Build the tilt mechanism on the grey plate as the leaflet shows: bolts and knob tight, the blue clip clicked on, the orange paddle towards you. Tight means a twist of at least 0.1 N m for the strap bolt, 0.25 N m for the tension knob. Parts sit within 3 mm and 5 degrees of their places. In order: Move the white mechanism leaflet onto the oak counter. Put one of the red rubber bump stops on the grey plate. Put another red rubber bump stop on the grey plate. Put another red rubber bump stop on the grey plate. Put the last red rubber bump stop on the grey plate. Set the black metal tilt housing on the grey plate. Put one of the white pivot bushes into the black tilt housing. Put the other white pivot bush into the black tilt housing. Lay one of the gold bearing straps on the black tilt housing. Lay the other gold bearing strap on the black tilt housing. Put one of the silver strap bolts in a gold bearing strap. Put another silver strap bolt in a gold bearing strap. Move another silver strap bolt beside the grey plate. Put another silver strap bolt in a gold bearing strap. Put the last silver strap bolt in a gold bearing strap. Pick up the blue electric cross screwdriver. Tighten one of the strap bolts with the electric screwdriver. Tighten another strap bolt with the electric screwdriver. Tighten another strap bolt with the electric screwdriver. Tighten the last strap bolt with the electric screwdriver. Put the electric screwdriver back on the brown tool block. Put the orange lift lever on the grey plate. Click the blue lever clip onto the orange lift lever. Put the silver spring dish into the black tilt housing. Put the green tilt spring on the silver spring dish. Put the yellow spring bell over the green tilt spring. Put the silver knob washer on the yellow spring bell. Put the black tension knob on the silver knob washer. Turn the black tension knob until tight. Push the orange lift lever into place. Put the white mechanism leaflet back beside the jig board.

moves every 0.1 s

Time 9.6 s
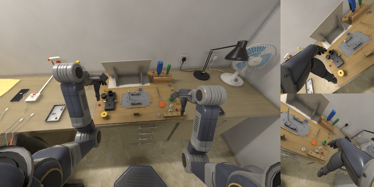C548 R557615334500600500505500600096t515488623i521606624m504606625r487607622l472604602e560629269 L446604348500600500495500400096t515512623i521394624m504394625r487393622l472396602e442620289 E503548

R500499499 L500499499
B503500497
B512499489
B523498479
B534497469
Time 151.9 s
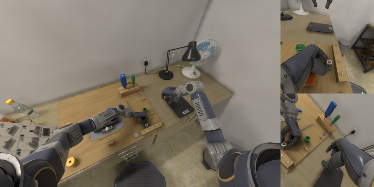C550 R547644356499600499433500574020t515523625i515571626m506543574r490540566l479539559e586622270 L513682327546571447424500434006t515469624i516440625m506456571r490460562l479461557e423614286 E498550

L498496500m500500497
L496492500501500501500m500500497r500500497l500500498
L488487503504501503500m500500497r500500497l500500498e484489504
L476483506508502506500
L465481509511502509500m500500497r500499498l500499498
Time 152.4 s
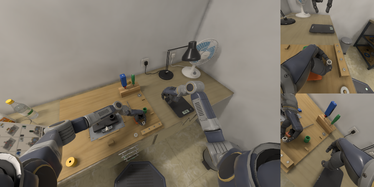C550 R547643356499600499433500574020t515523625i515571626m506543574r490540566l479539559e586621270 L505676330540578452423500436006t515469624i516441625m506456567r491460558l479460553e416610286 E498550

L459482511513503511500
L457482511514503512500m500500497e469472500
L457482511515503512500m500499498r499499499l500499499e470470499
L457482511515504511500e473472496
L457483511514504511500e475474493
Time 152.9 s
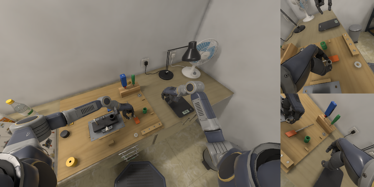C550 R547644356499600499433500574020t515523625i515571626m506543574r490540566l479539559e587622270 L481668337519595475420501440006t515469624i516440625m506455563r490459557l478459551e399595285 E498550

L457483511514503511500m500500499r500498499e477475491
L457483511515503511500e478476489
L457483511515503511500e480478487
L457484511515503510500e482480485
L457484511515503510500
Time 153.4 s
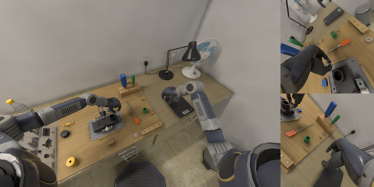C550 R547644356499600499433500574020t515523625i515571626m506543574r490540566l479539559e587622270 L456659345499600502417500445006t515469624i516440625m506455563r490457556l478459551e387582277 E498550

L457484511515503510500
L458485511516503510500e486488479
L458488510516504510500e488490479
L461499509516504510500e492499480
L466514508516503509500e496511481
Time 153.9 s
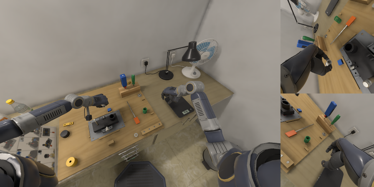C550 R547644356499600499433500574020t515523625i515571626m506543574r490540566l479539559e587621271 L433655352482593532413500451006t515469624i516440625m506455563r490457556l478459551e380577265 E498550

L471528507516503509500e501521484
L473537505516503509500e505528484
L477537504515502508500e508532484
L482530503512502506500e510531486
L484525503510502506500e516539480
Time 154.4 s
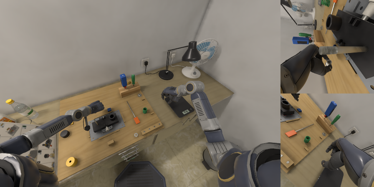C550 R547643356499600499433500574020t515523625i515571626m506543574r490540566l479539559e587622271 L420672356472578556411501455006t515469624i516440625m506455563r490457556l478459551e383591256 E498550

L485523503509502506500
L489523502507502504500
L493519501505501503500
L497513499503501502500
L499507499
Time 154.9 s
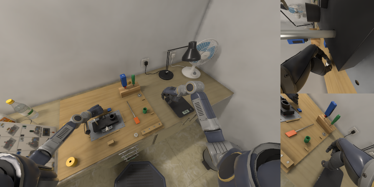C550 R547644356499600499433500574020t515523625i515571626m506543574r490540566l479539559e587621271 L416682358469571564410500456006t515469624i516441625m506455563r490457556l478459551e396613246 E498550

hold
hold
L501499499
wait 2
L501499499
Lt502492498
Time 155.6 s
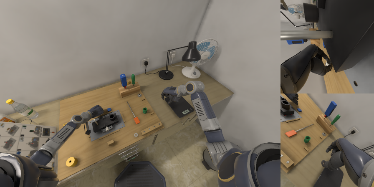C550 R547644356499600499433500574020t515523625i515571626m506543574r490540566l479539559e587621271 L416682358469571564410500456006t515469624i516440625m506455563r490457556l478459551e397614245 E498550

hold
hold
Lt501495499i501505499
Lt500499500i500501500
Lt500501500i500499500
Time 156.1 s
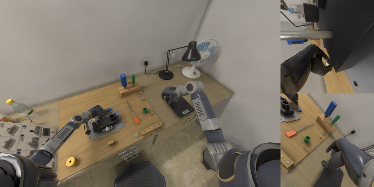C550 R547644356499600499433500574020t515523625i515571626m506543574r490540566l479539559e587621271 L416682358469571564410500456008t516470624i516440626m506455563r490457556l478459551e397614245 E498550

Lt500502500i500498500
Lt500504500i500497500
Lt500505500i500493500m500500501r500500501l500500501
Lt499511500i499487500m500501505r500503503l500500503
Lt499508500m500501504r500502506l500501503
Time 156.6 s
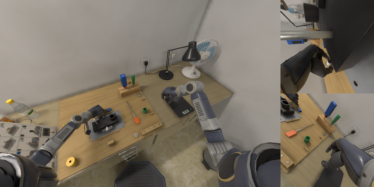C550 R547644356499600499433500574020t515523625i515571626m506543574r490540566l479539559e587621271 L416682358469571564410500456021t515479624i515429626m506456566r490459558l478459553e397614245 E498550

Lt500505500m500501507r500501504l501502505
Lm500500506r500500503l500501503
Lm500500506r500500502l500500503
Lr500500502l500500502
Lm500500502r500500502
L501498499r500500502l501500501
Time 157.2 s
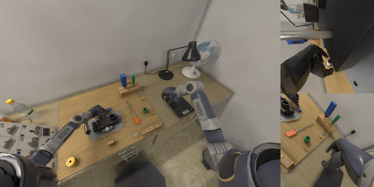C550 R547644356499600499433500574020t515523625i515571626m506543574r490540566l479539559e587621271 L416682358469571564410500456026t515482624i515425626m506457574r490459564l478460558e397614245 E498550

L501497500r500500502l501500501
L500496500499500500500
L500494499497500499500l500501501
L499491500494499497500
L497489502490499495500
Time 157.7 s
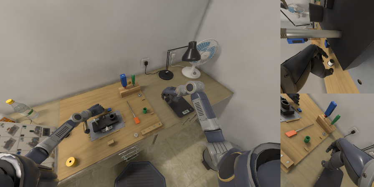C550 R547644356499600499433500574020t515523625i515571626m506543574r490540566l479539559e587621271 L416680358470574560410500456026t515482624i515425626m506457574r490459565l479461559e392608248 E498550

L497489502487500493500e483473524
L497489502486500493500e488476524
L497490502486500493500e492480523
L497490502486500493500
L497490502486500493500
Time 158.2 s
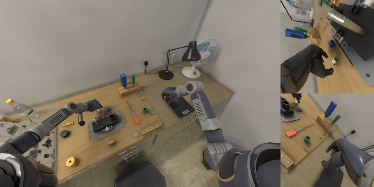C550 R547643356499600499433500574020t515523625i515571626m506543574r490540566l479539559e587621271 L414675358481590538410500456026t515482624i515425626m506457574r490459565l479461560e386596260 E498550

L497490502487500493500
L497494502488500494500
L497498502490500495500
L499502502494500497500
L499504500497500499500
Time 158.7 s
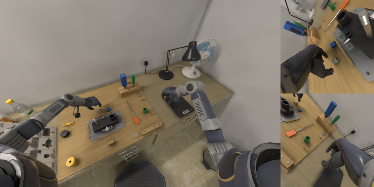C550 R547643356499600499433500574020t515523625i515571626m506543574r490540566l479539559e587621270 L413674359491598520410500456026t515482624i515425626m506457574r490459565l479461560e388593270 E498550

L500503499
hold
hold
L503504500500498500500
L505509501500496500500
